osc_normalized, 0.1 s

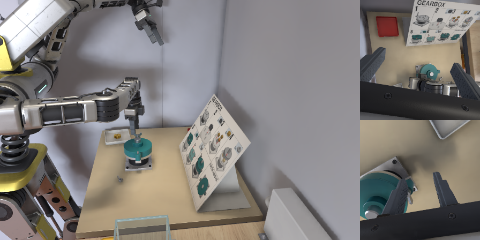R 409 146 108, 1 0 -100, 25 97 1, 43. L 520 241 474, 45 -36 -81, -32 -92 24, 110. Base. Camera 454 -899 655, 14 89 -43, 99 -14 3

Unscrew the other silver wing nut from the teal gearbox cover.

[0.033, -0.043, 0.001, 0.000, 0.000, 0.000, 0.20, 0.000, 0.000, 0.000, 0.000, 0.000, 0.000, -1.00, 0.000, 0.000, 0.000]
